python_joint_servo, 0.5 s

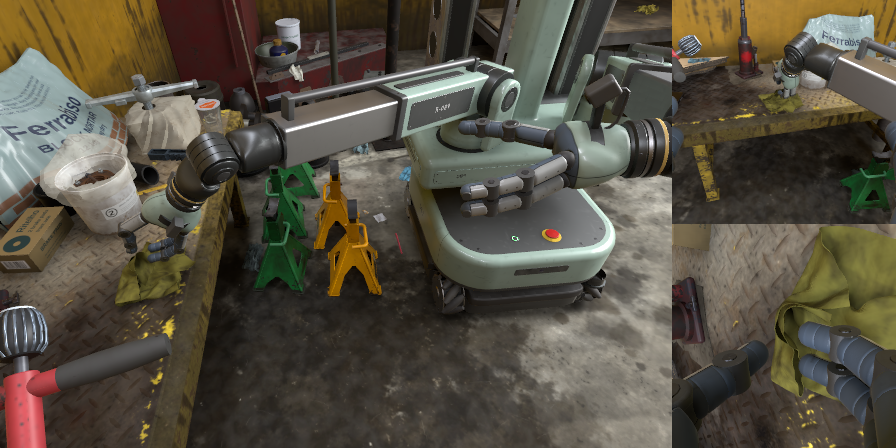R joints 56 98 224 -27 -63 -156, 399 -868 524, -2 -68 -73, -26 71 -65, 19, tips 0 -19 145, 12 17 147, -12 17 147. L joints -29 106 244 76 -81 19, 540 -370 759, -27 -95 -18, -96 28 0, 126, tips 0 75 145, 12 -74 147, -12 -74 147. Torso joints 106. Camera 916 -546 1024, -73 3 -68, 8 100 -4
right.servo_j([0.981, 1.707, 0.224, -0.465, -1.103, -2.726])
right.gripper.move(0.019)
right.move_thumb(0.000, -0.019, 0.145)
right.move_index(0.012, 0.017, 0.147)
right.move_middle(-0.012, 0.017, 0.147)
left.servo_j([-0.505, 1.857, 0.244, 1.335, -1.410, 0.325])
left.gripper.move(0.126)
left.move_thumb(0.000, 0.075, 0.145)
left.move_index(0.012, -0.074, 0.147)
left.move_middle(-0.012, -0.074, 0.147)
torso.move(0.106)

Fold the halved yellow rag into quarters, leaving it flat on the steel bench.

right.servo_j([0.986, 1.700, 0.230, -0.455, -1.098, -2.758])
